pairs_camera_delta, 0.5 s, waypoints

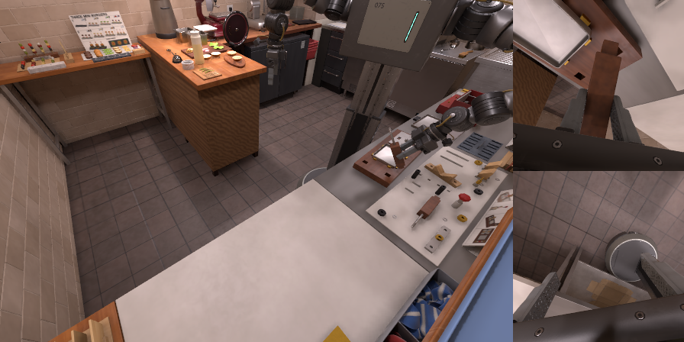R 77 -436 989, -1 71 71, 23 -69 69, 110. L 594 -74 885, -49 50 72, -30 68 -67, 31. Base. Camera 1580, 0 -70 -71

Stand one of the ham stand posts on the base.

R: position x=-1 y=+1 z=+0 rotation rx=+0.0 ry=-0.3 rz=+0.1 | L: position x=-56 y=-31 z=+36 rotation rx=+13.3 ry=+0.9 rz=+34.4 grip=-31 | base forward=+0 left=+0 turn_left=+0.0
